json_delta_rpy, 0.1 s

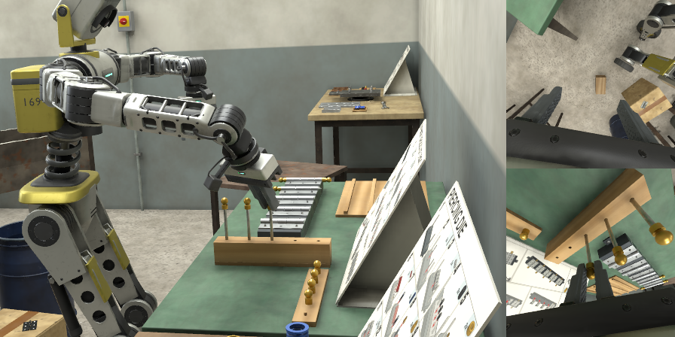R 531 -476 131, 33 41 -85, -77 63 0, 13. L 310 271 151, 0 0 -100, -96 -29 0, 88. Base. Camera 559 -1851 511, -4 98 -22, 100 3 -5

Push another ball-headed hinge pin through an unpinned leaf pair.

{"right": {"position": {"x": 0.0, "y": -0.1, "z": 1.9}, "grip": 0.00}, "left": {"grip": 0.89}}
